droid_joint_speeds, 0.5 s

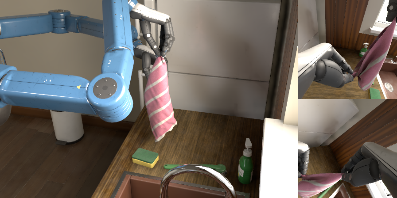R joints 87 49 -59 115 50 -115 56, 717 -331 446, 3 -27 -96, 96 -27 10, 0, tips 20 58 177, 31 74 179, 5 72 177, -18 70 173, -39 73 155. L joints 80 20 -84 88 85 -37 54, 742 -234 247, -33 -62 -71, -88 47 1, 0, tips 21 -57 177, 30 -75 180, 5 -72 178, -18 -73 173, -40 -76 155. Torso joints 485. Camera 105 -1440 1001, 38 77 -52, 88 -47 -4

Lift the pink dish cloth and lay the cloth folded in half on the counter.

[0.00, 0.00, 0.00, 0.00, 0.00, 0.00, 0.00, 1.00, 0.000, 0.000, 0.000, 0.000, 0.000, 0.000, 0.000, 0.000, 0.000, 0.000, 0.000, 0.000, 0.000, 0.000, 0.000, 0.00, 0.00, 0.00, 0.00, 0.01, 0.00, -0.01, 0.81, -0.002, 0.036, 0.004, 0.001, -0.032, 0.000, 0.000, -0.028, 0.000, 0.001, -0.027, -0.001, 0.002, -0.025, 0.000, 0.000]
